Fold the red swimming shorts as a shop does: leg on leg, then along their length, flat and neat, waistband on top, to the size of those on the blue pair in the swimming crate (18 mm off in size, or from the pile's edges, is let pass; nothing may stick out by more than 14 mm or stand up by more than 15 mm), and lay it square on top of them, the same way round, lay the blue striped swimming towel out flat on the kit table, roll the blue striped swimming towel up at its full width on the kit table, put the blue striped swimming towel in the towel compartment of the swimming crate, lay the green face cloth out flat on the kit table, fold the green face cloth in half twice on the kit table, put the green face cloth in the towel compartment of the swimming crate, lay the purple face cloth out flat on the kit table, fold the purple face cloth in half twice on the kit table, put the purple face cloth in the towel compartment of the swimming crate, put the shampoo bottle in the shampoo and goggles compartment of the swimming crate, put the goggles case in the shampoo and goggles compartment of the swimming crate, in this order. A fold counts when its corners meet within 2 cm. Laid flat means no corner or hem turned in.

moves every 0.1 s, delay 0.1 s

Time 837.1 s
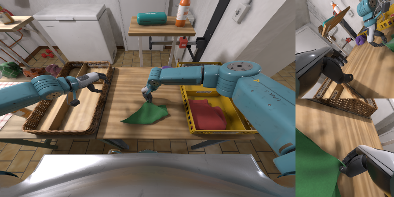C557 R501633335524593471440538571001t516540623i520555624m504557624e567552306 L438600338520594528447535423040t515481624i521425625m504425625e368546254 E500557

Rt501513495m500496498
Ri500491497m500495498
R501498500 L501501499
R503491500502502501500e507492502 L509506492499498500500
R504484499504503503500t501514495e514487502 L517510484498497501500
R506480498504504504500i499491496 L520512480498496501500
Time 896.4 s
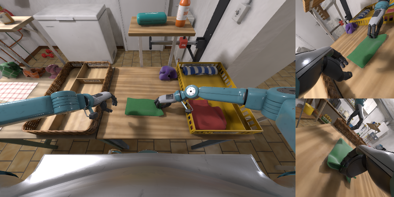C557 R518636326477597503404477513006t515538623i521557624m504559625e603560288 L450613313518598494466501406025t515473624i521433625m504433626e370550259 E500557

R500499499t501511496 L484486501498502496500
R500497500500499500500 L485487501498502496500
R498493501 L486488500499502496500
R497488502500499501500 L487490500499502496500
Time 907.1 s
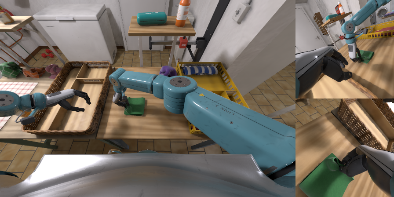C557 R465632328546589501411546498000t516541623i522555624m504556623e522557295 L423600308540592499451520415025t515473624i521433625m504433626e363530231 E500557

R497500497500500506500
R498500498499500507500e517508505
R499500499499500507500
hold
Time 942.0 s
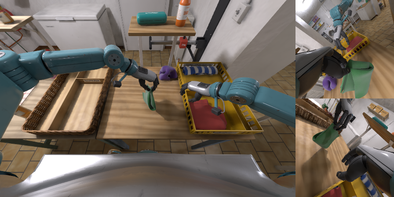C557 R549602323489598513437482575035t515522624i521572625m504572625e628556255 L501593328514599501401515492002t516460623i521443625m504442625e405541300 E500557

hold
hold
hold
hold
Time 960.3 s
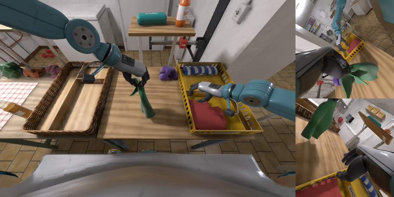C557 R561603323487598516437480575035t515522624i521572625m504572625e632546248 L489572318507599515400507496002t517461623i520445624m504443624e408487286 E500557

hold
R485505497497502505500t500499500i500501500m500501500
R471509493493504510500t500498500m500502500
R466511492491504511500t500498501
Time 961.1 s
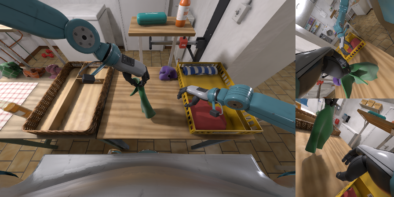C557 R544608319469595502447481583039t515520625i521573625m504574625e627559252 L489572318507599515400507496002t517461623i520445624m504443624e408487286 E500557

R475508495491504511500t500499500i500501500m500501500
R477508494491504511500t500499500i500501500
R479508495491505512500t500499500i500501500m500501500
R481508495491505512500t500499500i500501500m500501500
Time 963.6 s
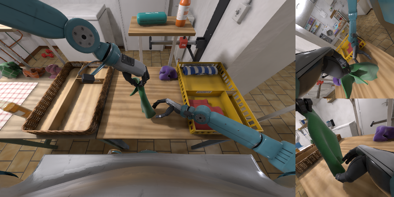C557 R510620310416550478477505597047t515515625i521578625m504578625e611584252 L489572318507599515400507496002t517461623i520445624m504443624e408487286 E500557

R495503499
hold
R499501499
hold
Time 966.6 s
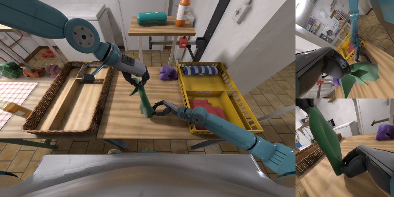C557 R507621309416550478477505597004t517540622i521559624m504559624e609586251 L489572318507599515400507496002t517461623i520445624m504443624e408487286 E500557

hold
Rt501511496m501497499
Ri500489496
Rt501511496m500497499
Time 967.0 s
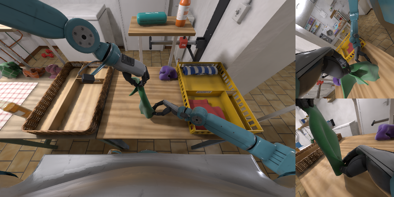C557 R507621309416550478477505597003t517540622i521559625m504558624e609586251 L489572318507599515400507496002t517461623i520445624m504443624e408487286 E500557

hold
Rt500512496m500497499
hold
hold
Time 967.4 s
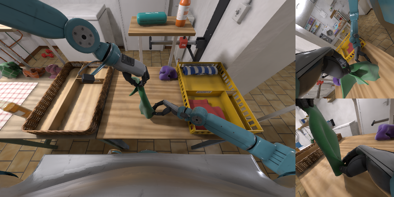C557 R507621309416550478477505597002t517541622i522559625m504557624e609586251 L489572318507599515400507496002t517461623i520445624m504443624e408487286 E500557

Ri499488496m500497499
hold
Rt500512495
hold
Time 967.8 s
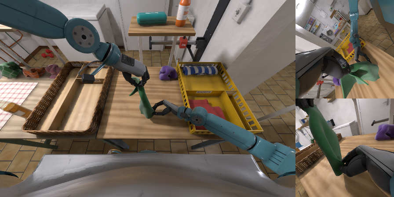C557 R507621309416550478477505597002t517541623i522559625m504557624e609586251 L489572318507599515400507496002t517461623i520445624m504443624e408487286 E500557

Ri499488496m500497499
hold
Rt500513495
Ri499488496m500496499 Le492510503
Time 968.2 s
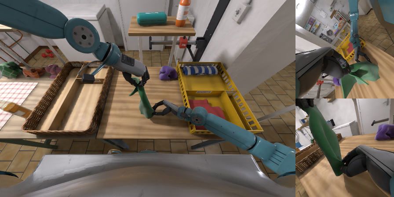C557 R507621309416550478477505597002t517540623i522558625m504557624e609586251 L489572318507599515400507496002t517461623i520445624m504443624e408487286 E500557

Le486517505
Le486519505
Ri499487495 Le486520505
Le485524506
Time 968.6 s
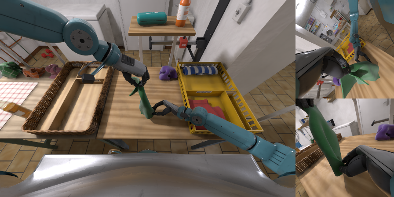C557 R507621309416550478477505597002t517540623i521558625m504556624e609586251 L489571318507599515400507496002t517461623i520445624m504443624e404492288 E500557

L500500500e484528506
Le486531506
Le487534506
Le488534505
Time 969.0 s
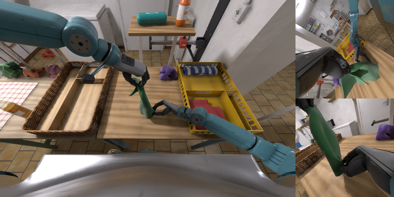C557 R507621309416550478477505597002t517540623i522558625m504556624e609586251 L489572318507599515400507496002t517461623i520445624m504443624e396507291 E500557

Le491534505
Le493535504
Le496536504
Le497537503
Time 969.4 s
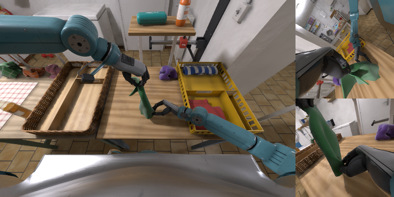C557 R507621309416550478477505597002t517540623i522558625m504556624e609586251 L489571318507599515400507496002t517461623i520445624m504443624e393518292 E500557

Le501537503
Le502537502
Le504537501
Le508537501
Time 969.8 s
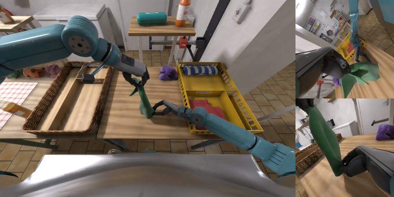C557 R507621309416550478477505597002t517540623i522558625m504556624e609586251 L489572318507599515400507496002t517461623i520445624m504443624e394538294 E500557

L500500500e510537500
R502498503500500497500 L497502503498496498500e505532496
R505496507501501494500 L493504506496491496500
R507494509501502493500 L490505508494488495500
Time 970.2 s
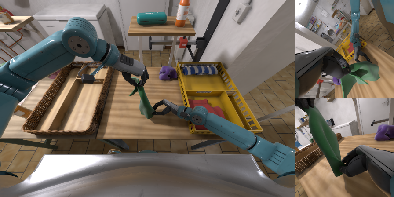C557 R508621311418553478478505597002t517540623i522558625m504556624e608586251 L488572319509599512401510490002t517461623i520445624m504443624e395550292 E500557

R507494509501502492500 L489506508494487495500
R507494509501501492500 L490507508494487495500
R507494510502502492500 L491507508494487495500
R506493509502502492500 L491507508494487495500
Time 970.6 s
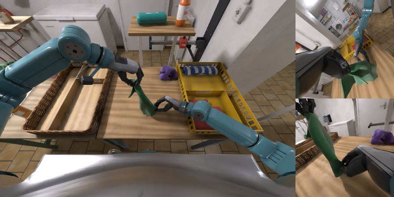C557 R511619314424562481480506598002t517540623i522558625m504556624e608586252 L484575322514599506405515473002t517461623i520445624m504443624e391552288 E500557

R506493509501502492500 L491507508494487495500
R506493509501501492500 L491507508495488495500
R506493510501502492500 L491507508495487494500
R505493510502502492500 L491507507494487494500
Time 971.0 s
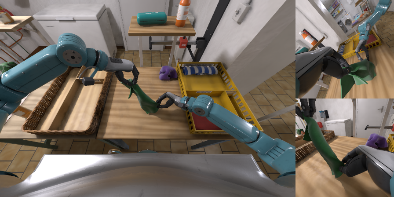C557 R514616318431571484484506598002t517540623i522558625m504556624e607586254 L480578325521598501413519454002t516461623i520445624m504443625e388555284 E500557

R505493510502502492500 L491507507494487495500
R505493509501501492500 L491508508494487495500
R505493509501501493500t501514495 L492509508494487495500
R504493509501502492500 L492509508494488495500
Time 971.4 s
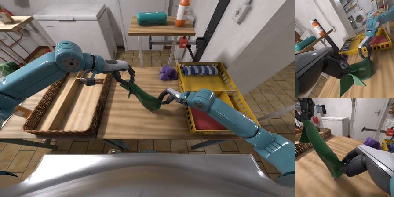C557 R516614323439578487487506599002t516540623i522558625m504556624e606586258 L477581328529596497426521436002t516461623i521445624m504443625e385557279 E500557

R504492510501502492500 L492509507494488495500
R503491510502501492500m501496498 L493509507494487494500
R503492509502502492500 L494509507494487494500
R503492509501502492500 L494509507494487495500
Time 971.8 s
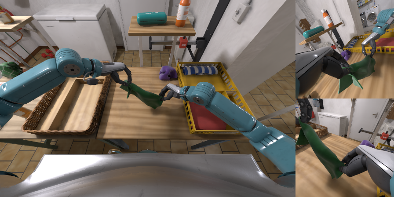C557 R518610327448585491490505599002t516540623i522558626m504556625e604585263 L474585331538592494440520422002t515461623i521445624m504442625e383559275 E500557

R503491510501502492500 L493509507495487495500i500509496
R502492510501501492500 L494510507495487495500
R501492510501501492500 L494510506494487495500
R501491510502502492500 L495510506494487495500
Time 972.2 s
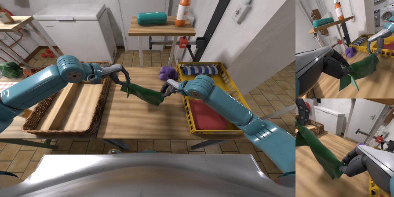C557 R520607331458591493493504600002t516540623i522558626m505556625e601583269 L472589334546589495458517411002t515461623i521445624m504442625e382562272 E500557

R501490510502502492500 L495511507494487495500
R501491510501502493500 L496511507494487495500
R501491510501502493500 L496510507494487495500
R501491510501502492500 L496510506494487495500
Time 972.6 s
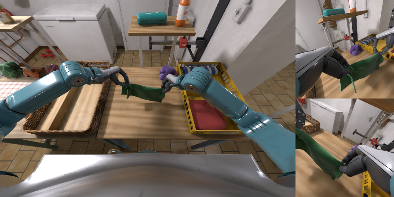C557 R521604335468595496497503600002t516540623i522558626m505556625e597582276 L470593337553585496477510403002t515461623i521445624m504442625e382565270 E500557

R501490510502501492500 L496511506494487495500
R500491510502501492500t501514495 L496511506494487495500
R500491509501502492500 L497511506495488495500
R500493506 L498507504497492496500
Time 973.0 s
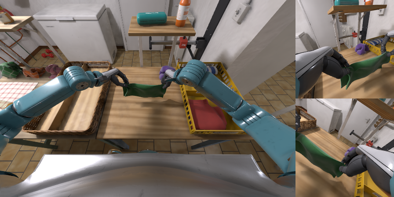C557 R521600340479598499499500600001t516541623i522558626m505556625e593579282 L469597340560580500496503400002t514461623i521445624m504441625e383569268 E500557

R500497503500500498500
R500500501500500499500 L500501500499499500500
hold
hold
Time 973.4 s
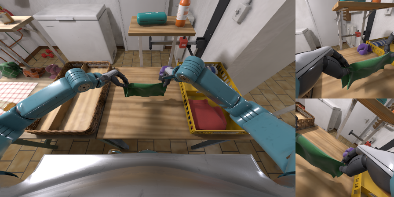C557 R521599341483599500500500600001t516541623i522558626m505556625e591578285 L469599341562578501501500400002t514461623i521445624m504441626e384571267 E500557

hold
L500499500
hold
hold
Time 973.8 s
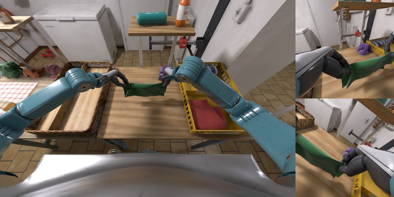C557 R521599341483599500500500600001t516541623i522558626m505556625e590578285 L469598341562578501501500400002t514461623i521445624m504441626e384571267 E500557

hold
hold
hold
hold
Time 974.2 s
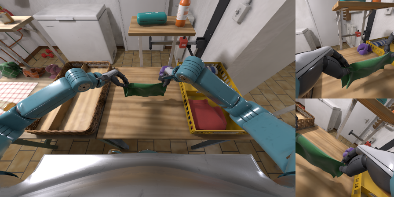C557 R521599341483599500500500600001t516541623i522558626m505556625e590578285 L469598341562578501501500400002t514461623i521445624m504441626e384571267 E500557

hold
hold
R500492497500500506500 L502506498500500496500
R500484495500500511500e512498494 L504511495500500493500
R499481494500500513500 L505513493500500491500
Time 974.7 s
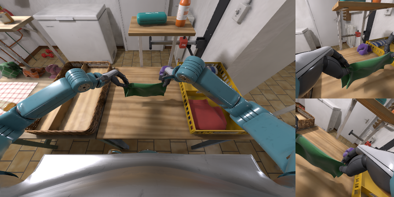C557 R521597341480598500500500600001t516541623i522558626m505556625e591578284 L469599340564577501501500400002t514461623i521445624m504441626e384572266 E500557

R498482494500500513500 L506512494500500491500
R498482494500500514500 L506512495500500491500
R498482494500500514500 L506512495500500491500
R498483494500500513500 L507512494500500491500
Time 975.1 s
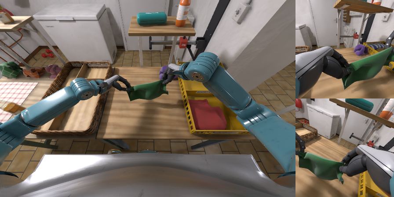C557 R520589338461592500500500600001t516541623i522558626m505556625e596578281 L472604338573568501501500400002t514460623i521445624m504441626e384575262 E500557

R497484494500500513500 L508511494500500491500
R496484495500500514500 L508511494500500491500
R495485495500500514500 L509510494500500491500
R494485495501500513500 L510510494500500491500
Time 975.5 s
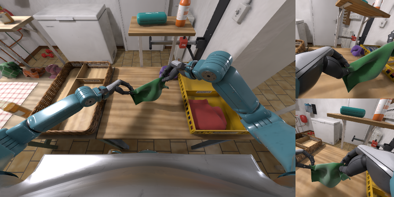C557 R518582335444583499500501600001t516541623i522558626m505556624e599580277 L475608335581558501501500400002t514460623i521445624m504441626e386579258 E500557

R493486494501500513500 L511510494500500491500
R492487494500500514500 L511509494500499492500
R492488494500500514500 L512507494500499492500
R491489494500500514500 L514507494500500491500
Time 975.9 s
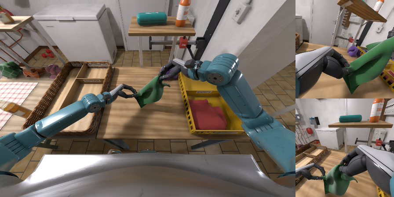C557 R514576333429570500500500600002t516540623i522558626m505556624e599583273 L480612333588547501501500400002t514460623i522445624m504441626e388582256 E500557

R491490494500500513500t501515494 L513506495500500492500i499509497
R494493497500500508500 L508503497500500495500t502491497i499506498m500505498
Lt501499500i499500500m500501499
Lt501505502i499496501m500499500
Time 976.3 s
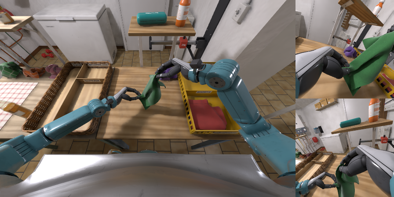C557 R510571331418558500500500600002t516540623i522558625m505556624e598586269 L485613331593537501501501400002t515460623i522445625m504441626e391585255 E500557

R500500500 Lt501506501i500495500
L500501500t500506501i500495501m500500499
Lt500503500
Lt500501500i500499500
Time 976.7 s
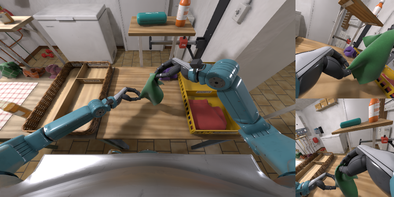C557 R510571331418557500500500600002t516540623i522558625m505556624e597586269 L485614331593537501501500400012t515467624i521439625m504440625e391585255 E500557

Lt500502500i500498500m500497500
Lt500505500i500495500m500494500
L499500500
hold
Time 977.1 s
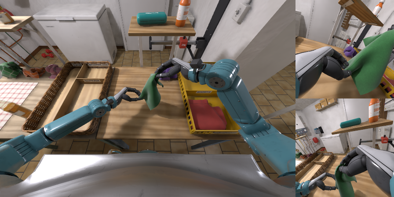C557 R510571331418557500500500600002t516540623i522558625m505556624e597586269 L485614331593537501501500400017t515469624i521437626m504437625e391585255 E500557

hold
hold
Lt500502500i500498500m500498500
Lt500507500i500494500m500494500
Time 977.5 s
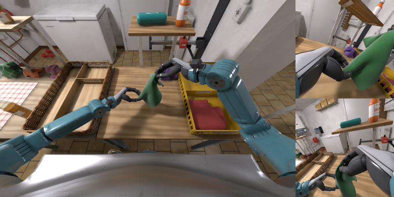C557 R510571331418557500500500600002t516540623i522558625m505556624e597586269 L485614331593537501501500400023t515472624i521434626m504434625e391585255 E500557

L499500500t500502500i500498500m500498500
L498500500t500506500i500495500m500494500
L498499500500501500500t500508500i500492500m500492500
L495498500500503502500t500508500
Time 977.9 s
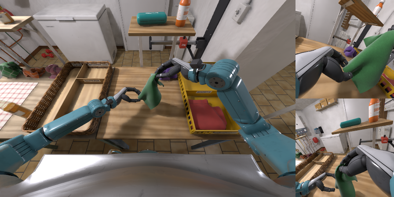C557 R510571331418557500500500600002t516540623i522558625m505556624e597586269 L485614331593537501501500400032t515476624i521430626m504430625e391585255 E500557

L489496500500505504500
L483494500499506504500
L481493501499506505500
L484494501499507505500
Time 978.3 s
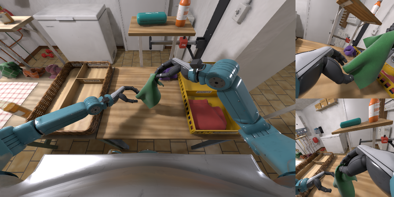C557 R510571331418557500500500600002t516540623i522558625m505556624e597586269 L480612331591542494494500400047t515484624i521422626m504422625e382570265 E500557

L486495501499506505500
L488498502
L495500499
hold
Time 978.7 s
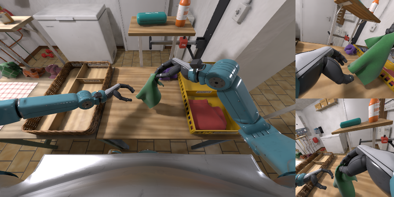C557 R510571331418557500500500600002t516540623i522558625m505556624e597586269 L474611331588546489488499401047t515484624i521422626m504422625e379556273 E500557

hold
hold
hold
hold
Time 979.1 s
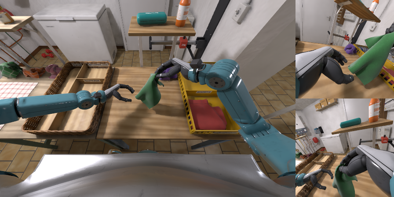C557 R510571331418557500500500600002t516540623i522558625m505556624e597586269 L474611331588546488488498401047t515484624i521422626m504422625e379555273 E500557

hold
hold
hold
hold
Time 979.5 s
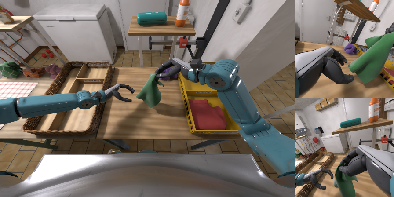C557 R510571331418557500500500600002t516540623i522558625m505556624e597586269 L474611331588546488488498401047t515484624i521422626m504422625e379555273 E500557

hold
hold
hold
hold
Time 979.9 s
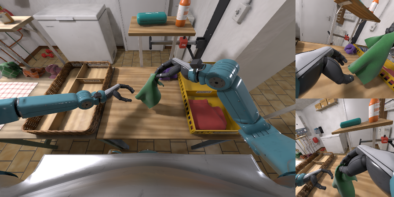C557 R510571331418557500500500600002t516540623i522558625m505556624e597586269 L474611331588546488488498401047t515484624i521422626m504422625e379555273 E500557

hold
hold
hold
hold
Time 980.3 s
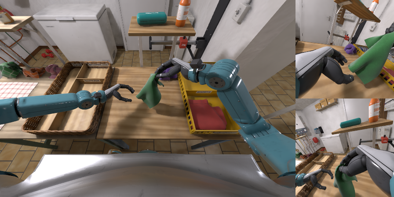C557 R510571331418557500500500600002t516540623i522558625m505556624e597586269 L474611331588546488488498401047t515484624i521422626m504422625e379555273 E500557

hold
hold
hold
hold
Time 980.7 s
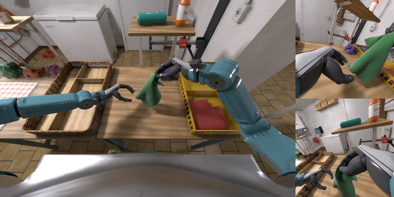C557 R510571331418557500500500600002t516540623i522558625m505556624e597586269 L474611331588546488488498401047t515484624i521422626m504422625e379555273 E500557

hold
hold
hold
hold
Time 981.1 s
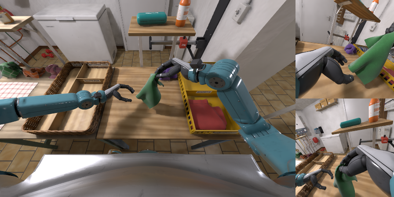C557 R510571331418557500500500600002t516540623i522558625m505556624e597586269 L474611331588546488488498401047t515484624i521422626m504422625e379555273 E500557

hold
hold
hold
hold
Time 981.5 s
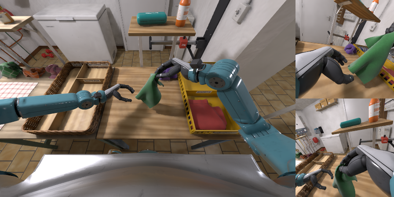C557 R510571331418557500500500600002t516540623i522558625m505556624e597586269 L474611331588546488488498401047t515484624i521422626m504422625e379555273 E500557

hold
hold
hold
hold
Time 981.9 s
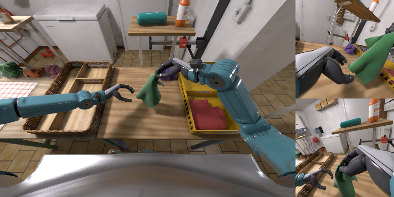C557 R510571331418557500500500600002t516540623i522558625m505556624e597586269 L474611331588546488488498401047t515484624i521422626m504422625e379555273 E500557

hold
hold
hold
hold
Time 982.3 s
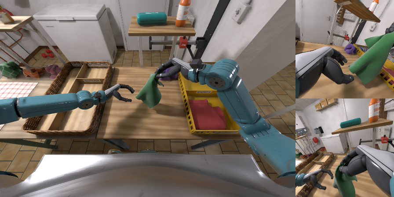C557 R510571331418557500500500600002t516540623i522558625m505556624e597586269 L474611331588546488488498401047t515484624i521422626m504422625e379555273 E500557

hold
hold
hold
hold
